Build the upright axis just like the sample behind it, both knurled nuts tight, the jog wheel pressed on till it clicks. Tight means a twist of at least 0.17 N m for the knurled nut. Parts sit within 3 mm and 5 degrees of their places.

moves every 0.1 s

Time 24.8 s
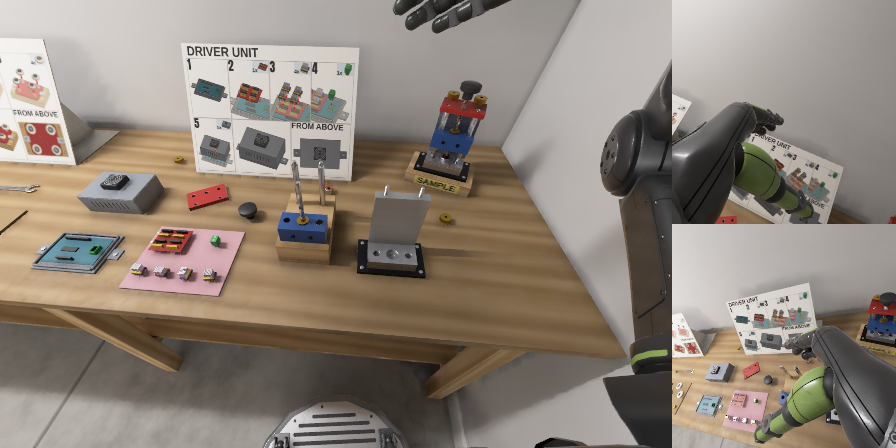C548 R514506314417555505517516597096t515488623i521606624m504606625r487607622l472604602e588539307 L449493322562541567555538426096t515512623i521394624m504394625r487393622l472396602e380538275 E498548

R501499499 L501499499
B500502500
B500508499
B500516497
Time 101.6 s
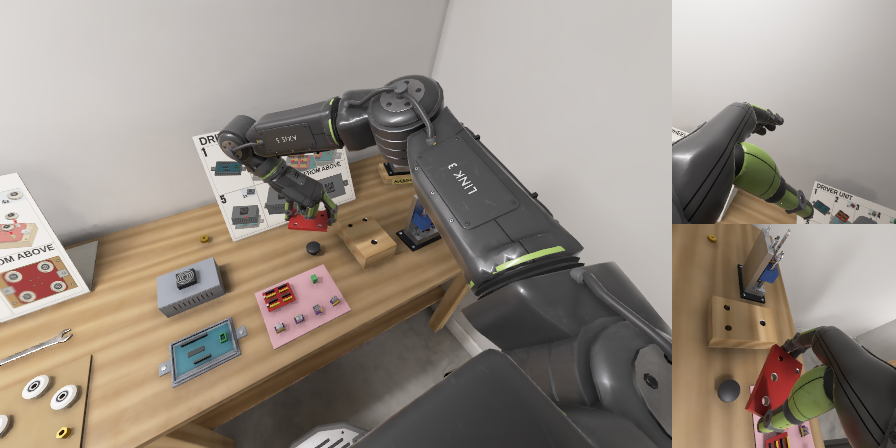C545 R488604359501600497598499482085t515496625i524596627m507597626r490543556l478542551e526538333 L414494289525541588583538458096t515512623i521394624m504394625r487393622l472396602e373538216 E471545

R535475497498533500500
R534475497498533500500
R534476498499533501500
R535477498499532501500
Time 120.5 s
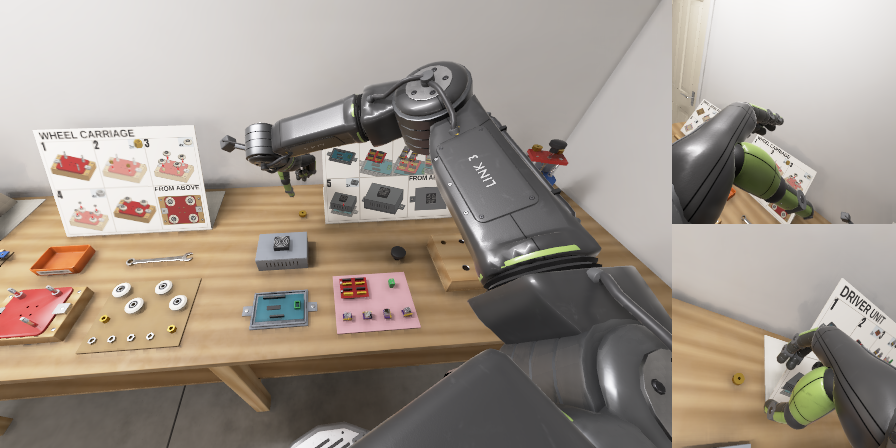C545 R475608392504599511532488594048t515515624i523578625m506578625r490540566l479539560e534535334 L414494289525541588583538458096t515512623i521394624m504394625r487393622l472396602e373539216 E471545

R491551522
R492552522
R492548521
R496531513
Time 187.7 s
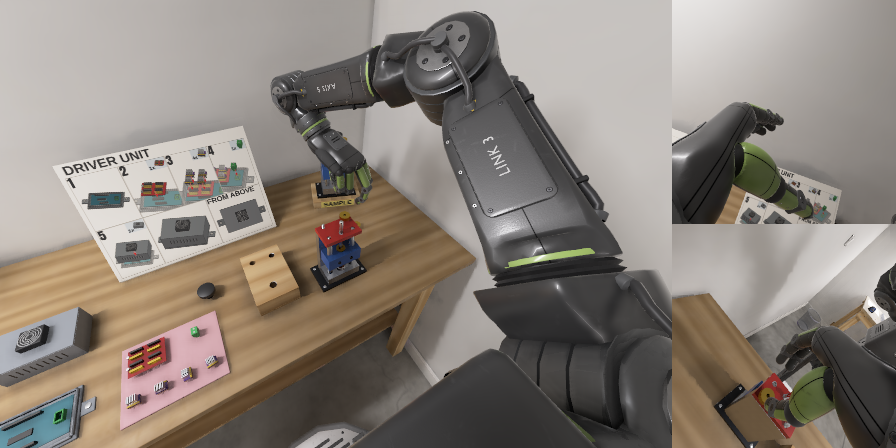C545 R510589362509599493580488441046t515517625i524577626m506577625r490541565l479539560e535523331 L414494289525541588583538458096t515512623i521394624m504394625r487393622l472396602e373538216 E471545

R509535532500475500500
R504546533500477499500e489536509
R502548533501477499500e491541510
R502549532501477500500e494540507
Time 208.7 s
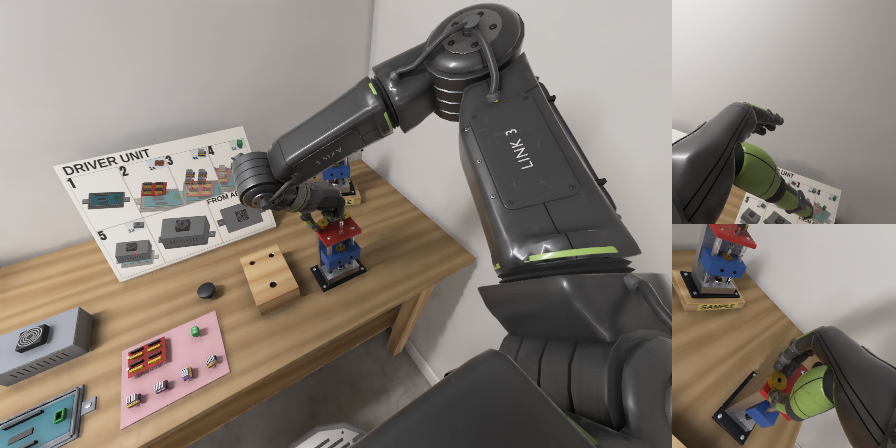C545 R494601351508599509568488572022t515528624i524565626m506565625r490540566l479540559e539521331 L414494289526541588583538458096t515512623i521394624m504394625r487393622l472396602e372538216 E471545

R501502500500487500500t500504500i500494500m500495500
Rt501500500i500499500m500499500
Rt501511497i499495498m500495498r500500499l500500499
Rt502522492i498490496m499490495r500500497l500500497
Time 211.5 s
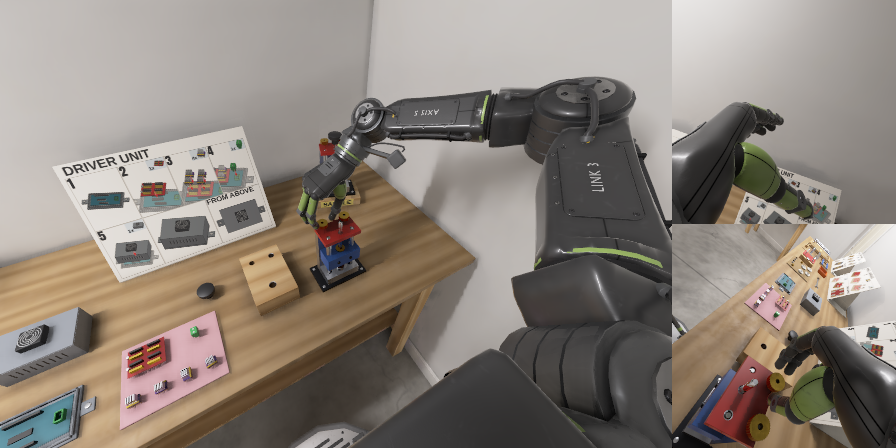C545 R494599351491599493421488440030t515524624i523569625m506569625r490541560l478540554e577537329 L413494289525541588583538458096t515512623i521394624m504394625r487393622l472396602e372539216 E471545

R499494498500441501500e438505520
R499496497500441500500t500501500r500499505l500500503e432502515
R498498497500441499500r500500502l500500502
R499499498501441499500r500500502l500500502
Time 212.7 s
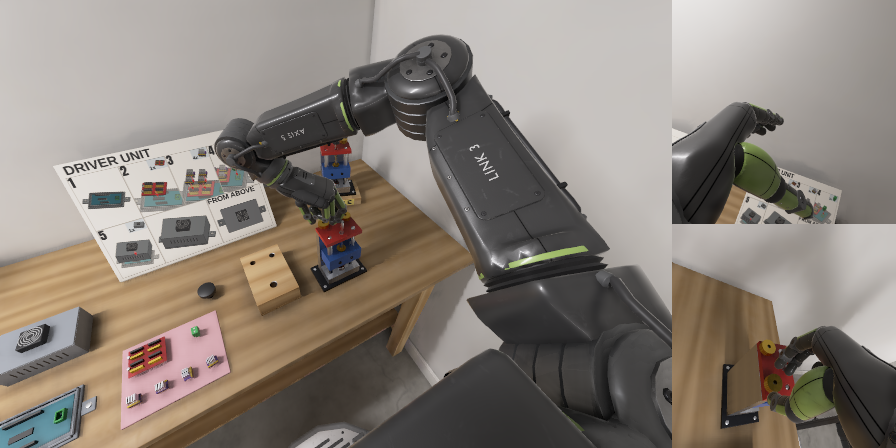C545 R495599351512599501599488509029t515525624i523569626m506569625r490540566l479539559e530528332 L414494289525541588583538458096t515512623i521394624m504394625r487393622l472396602e373538216 E471545

R502504499501442500500
R502505498501445500500t500505500i500494500m500495501
R502505498500458500500m500490501
R501504499500473500500t500505500i500494500m500495500
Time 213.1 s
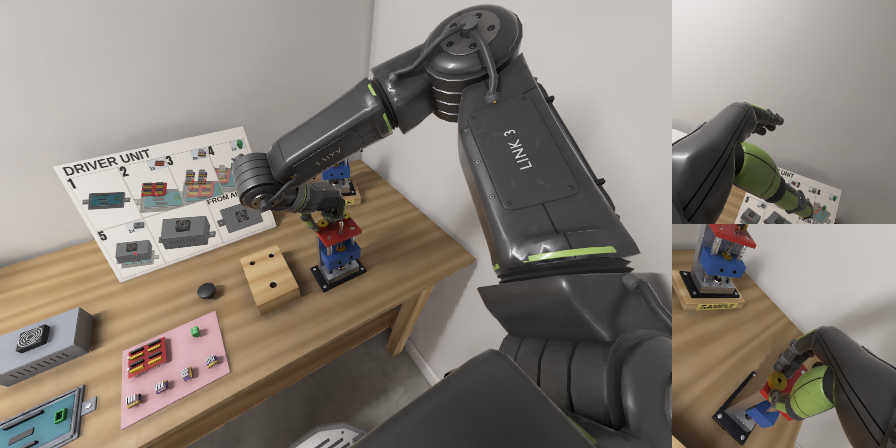C545 R494602351508599509569488572020t515528624i524564626m506563626r490540566l479539559e539522331 L414494289525541588583538458096t515512623i521394624m504394625r487393622l472396602e372539216 E471545

R501502500500487500500t500504500i500495500m500495500
Rt501510497i499494498m500496497r500500499
R500500499t502521493i498490496m500490496r500500497l500500498
Rt503529488i498486494m500486493l501500497
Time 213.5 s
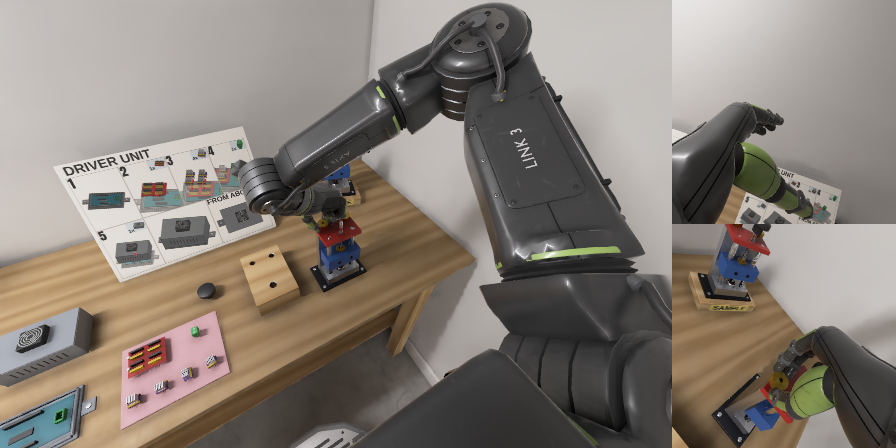C545 R494602351508599509564488576017t515531624i523563625m506562625r490540564l478539558e541521331 L414494289525541588583538458096t515512623i521394624m504394625r487393622l472396602e372539216 E471545

R501499499500504500500t502520493i499489497m500490496r500500497
R501499500500524500500t502521492i498489496m499489495r500500497l501501498
R501500501500547501500t502519493r500500497l501500498
R501500501500558500500t503518494i498491497m500490496r500500497l500500498e471519502
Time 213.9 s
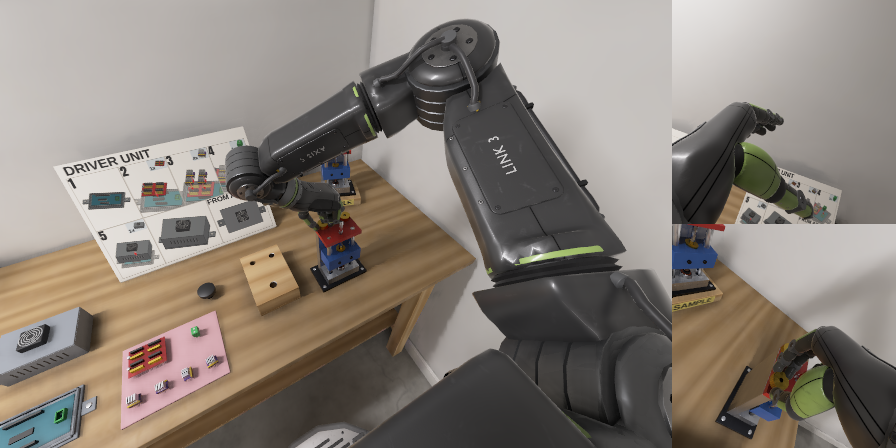C545 R495602351510599505591489539016t514531624i523562625m505562625r490540561l479540555e535524331 L414494289525541588583538458096t515512623i521394624m504394625r487393622l472396602e373539216 E471545

R501499500500560500500t504521492i498489496m500489495r500500497l500500498
R502499500500559500500t504524491i498488496m500488495l500500498
R502499500500560501500t504527490i498486495m499486494r500501498l500501498
R503499500500560500500r500501498l500501498e500519505
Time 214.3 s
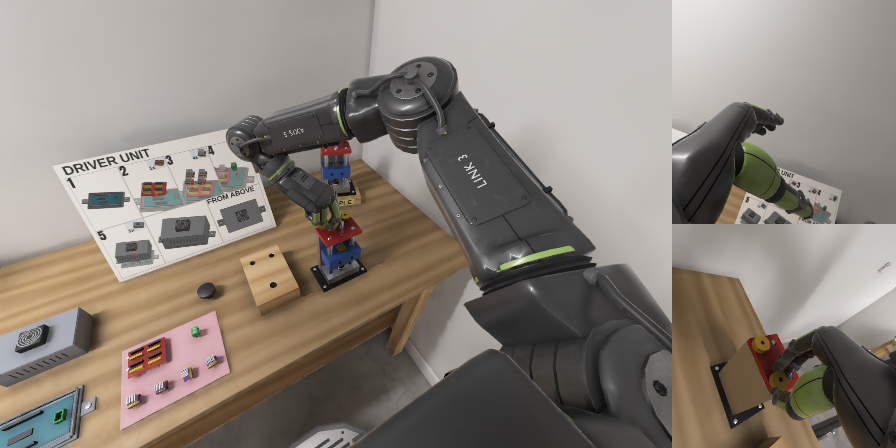C545 R495602351510599494588488454016t515531624i524562625m506561625r490540558l479540552e529533333 L414494289525541588583538458096t515512623i521394624m504394625r487393622l472396602e373538216 E471545

R503499500500559500500
R503499499500559501500t504527489m500488494r500501499l500501499
R503498499500559501500
R504499498500560501500e543500506
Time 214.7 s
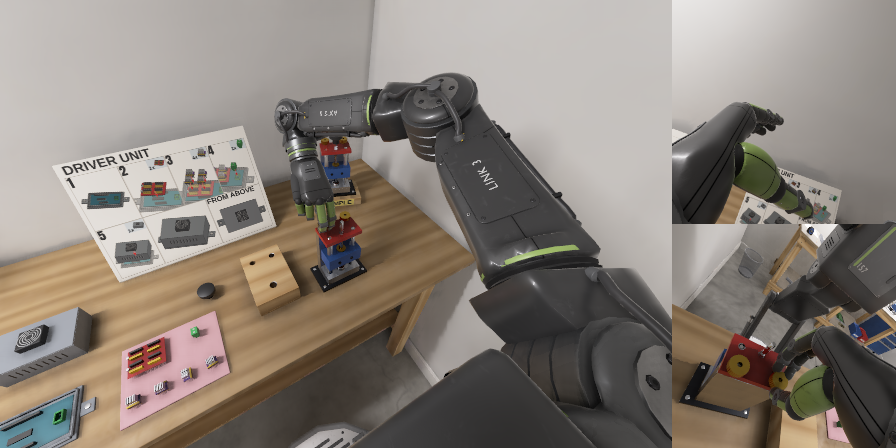C545 R495602351502599488520488403016t515531624i525562625m506561625r490541557l478542551e538538335 L414494289525541588583538458096t515512623i521394624m504394625r487393622l472396602e373538216 E471545

R504499498500560500500r499502499e554497502
R503499497500560500500e565499497
R503499497500560501500
R503499497500560501500e571502484
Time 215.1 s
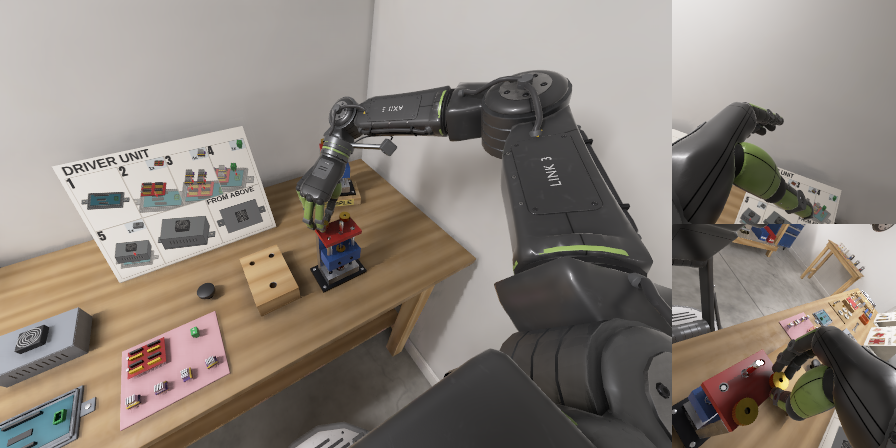C545 R495602351493599490436488424016t514531624i525561625m506562625r490543556l478542551e563537334 L414494289525541588583538458096t515512623i521394624m504394625r487393622l472396602e372538216 E471545

R502499497501559501500t504521493i498490497m500491496
R501499497501554501500t502507498i499497499m500496499
R501499497501549501500t501498500i500501500m500501500
R500498497501529501500t500496500i500503500m500502500
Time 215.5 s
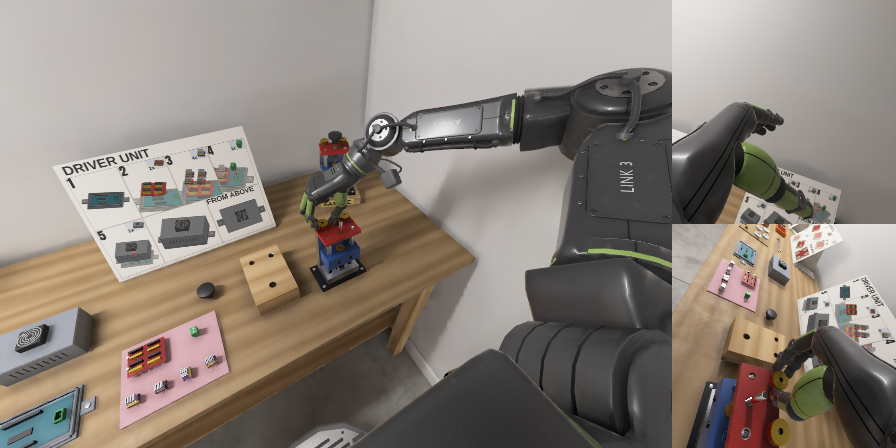C545 R494602351488599498401488488019t513530624i525563625m506564625r490543556l478542551e585534325 L414494289525541588583538458096t515512623i521394624m504394625r487393622l472396602e372538216 E471545

R500495498501492501500t501495500i500504499m500504499
R500493500501462500500t501495501i499505500m500505500r500498504l501498502
R500493500500449500500r500499504l501497503
R499493500500444500500t501499500r500498507l501498506
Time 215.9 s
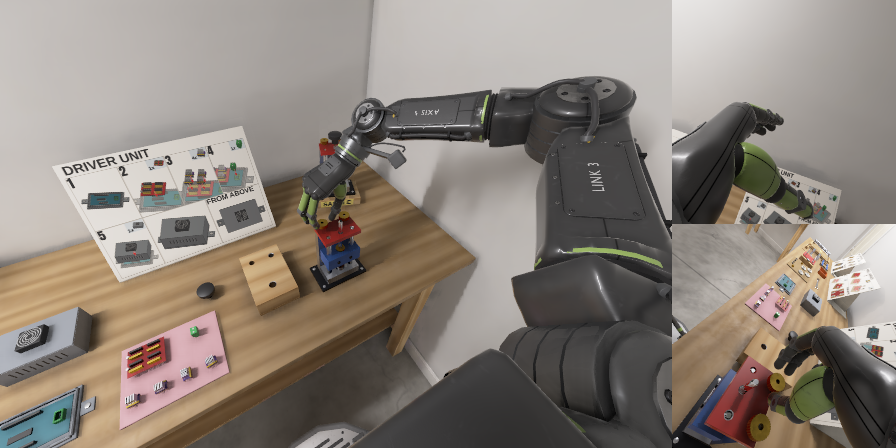C545 R495599351490599492422488439030t514524624i524568625m506569625r490541559l479539554e577537329 L413494289525541588583538458096t515512623i521394624m504394625r487393622l472396602e372539216 E471545

R498494499500442500500
R498497497500441500500r500500503e433504515
R499499497500441500500r500500502l500500502
R499499498501441499500m501500500r500500502l500500502
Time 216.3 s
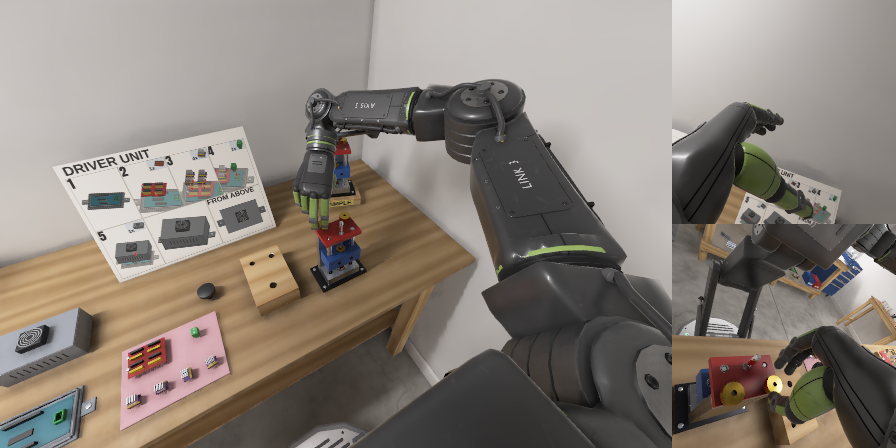C545 R495599351498599487494487401029t515525624i524568625m506569625r490541564l479539558e552540336 L414494289525541588583538458096t515512623i521394624m504394625r487393622l472396602e372539216 E471545

R500500499501441499500
R500499499501441499500t500500501r500500501e451489492
R500499498501441499500e457477488
R500498499502441499500
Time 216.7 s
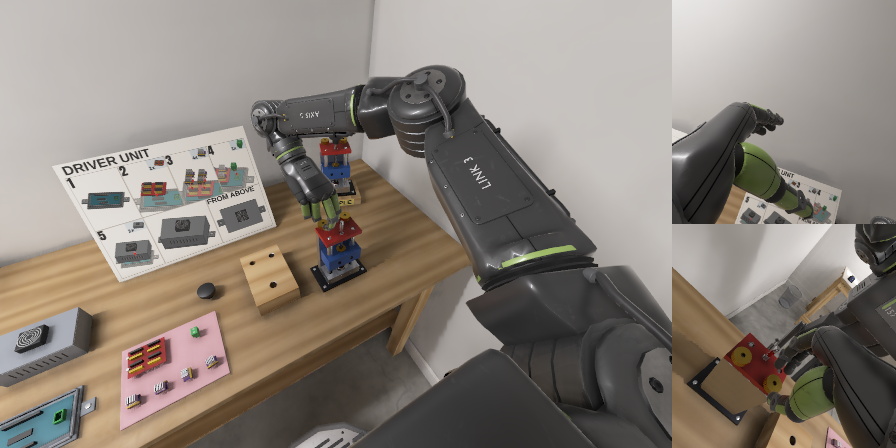C545 R495599351508599491572488431029t515525625i524568625m507569625r490541566l479539559e532536334 L414494289525541588583538458096t515512623i521394624m504394625r487393622l472396602e373538216 E471545

R501498499501442499500
R501499499501442499500e494481493
R501501499501442499500
R502502499501442500500
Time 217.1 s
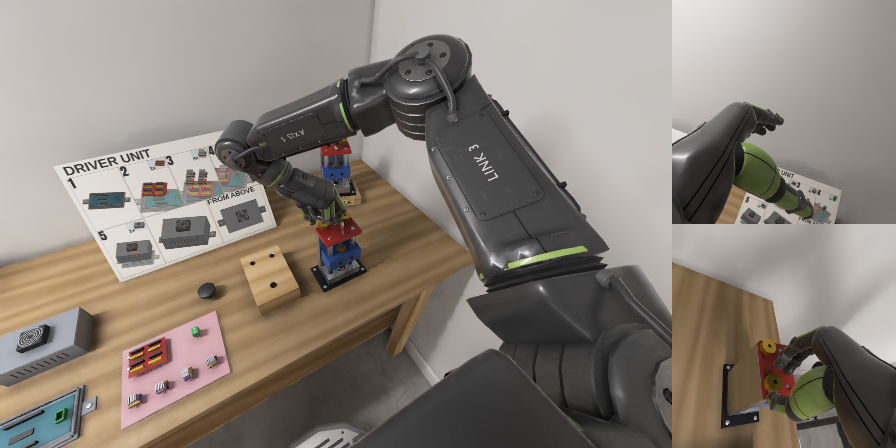C545 R495600351512599501599488509029t515525625i524568625m507568625r490541566l479539559e530528332 L414494289526541588583538458096t515512623i521394624m504394625r487393622l472396602e373539216 E471545

R502504499500442500500
R502504499501445500500t500506500i500495500m500495500e523483497
R502504498501458500500
R501504498500473500500t500506500i500495500m500495500
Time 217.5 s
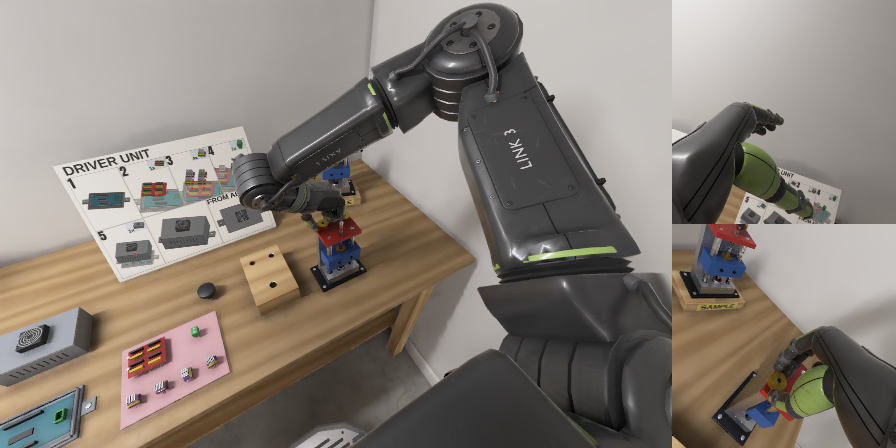C545 R494602351508599509569488572021t515529625i524565625m507565625r490541566l479539559e538521331 L414494289526541588583538458096t515512623i521394624m504394625r487393622l472396602e372539216 E471545

R500503500500487500500t500501499i500495500m500495500
R501501500t500507498i499497499m499497499
Rt501518494i498492497m499492496r500500498l500500498
Rt503529489i498488495m499488494r500500497l501500497
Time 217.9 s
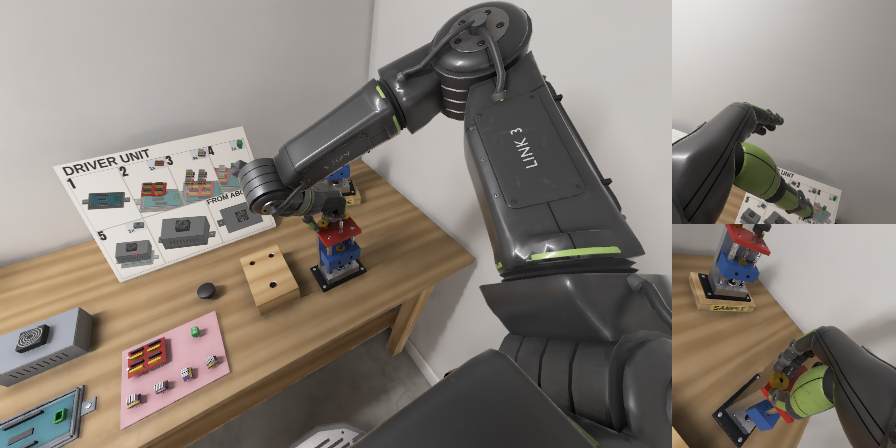C545 R494602351507599509563488576017t515531624i523563625m506563625r490541564l478539558e541521331 L414494289525541588583538458096t515512623i521394624m504394625r487393622l472396602e372539216 E471545

R501499499500504500500t503530488i498487495m500487494
R501499500500525500500i498487495r500500497l501501497
R501499501500547500500r500500497
R501499501500558500500l500500498
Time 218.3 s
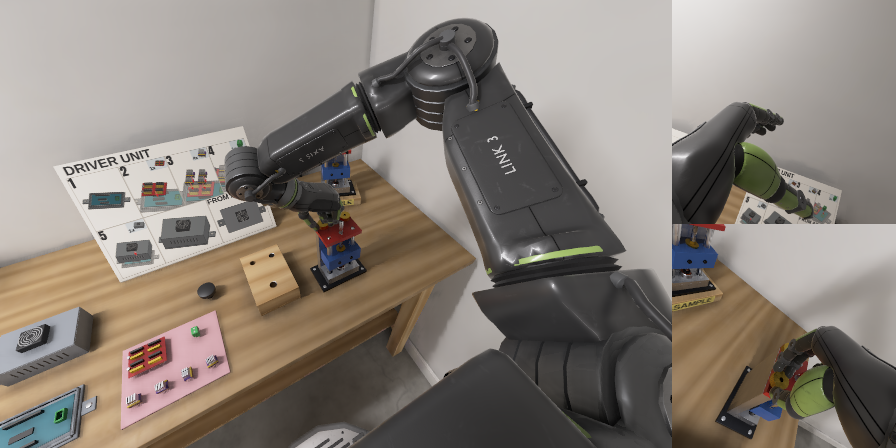C545 R494602351511599505591488540016t514532624i524562625m507563625r490541561l479540555e535524331 L414494289525541588583538458096t515512623i521394624m504394625r487393622l472396602e373539216 E471545

R502499501500560500500r500501497l500500498e478519502
R503499500500559501500
R503499500500559501500r500501497l500501498
R503499499500560500500
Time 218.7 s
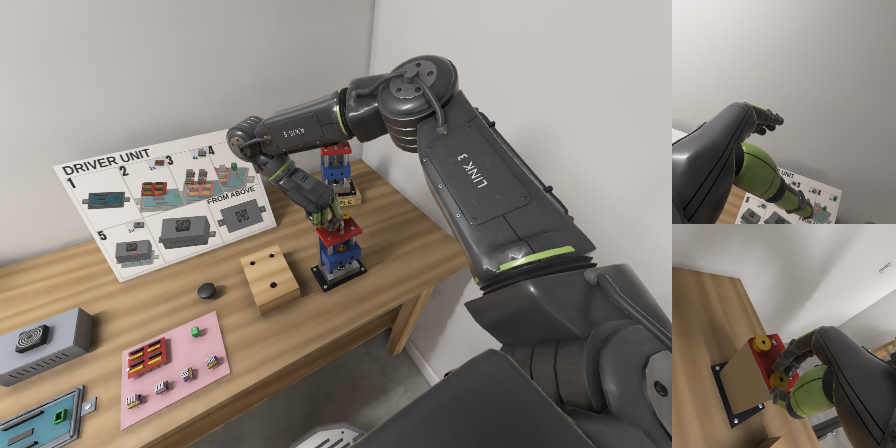C545 R495602351510599495588488454016t514532624i524562625m507563625r490541558l479540552e529533333 L414494289525541588583538458096t515512623i521394624m504394625r487393622l472396602e373538216 E471545

R503499499500560500500
R503499499500560501500r500501499l500501499
R504498498500560501500e532505507
R503498498500559501500
